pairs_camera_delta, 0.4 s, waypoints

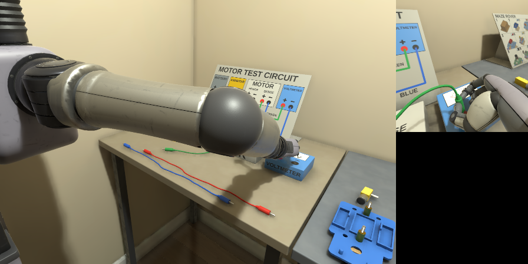R 261 52 741, 2 22 97, 100 -2 -2, 3, tips 14 27 90, 15 48 92, 6 37 53, -8 35 47. Base. Camera 404, 1 -92 -39

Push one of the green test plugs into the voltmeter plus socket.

position x=+0 y=+8 z=-2 rotation rx=+0.1 ry=+0.0 rz=+0.0 grip=-3 thumb thumb_x=+1 thumb_y=+6 thumb_z=-2 index index_x=+1 index_y=-6 index_z=-4 middle middle_x=+0 middle_y=+0 middle_z=+1 ring ring_x=+0 ring_y=+0 ring_z=+0 | base forward=+0 left=+0 turn_left=+0.0
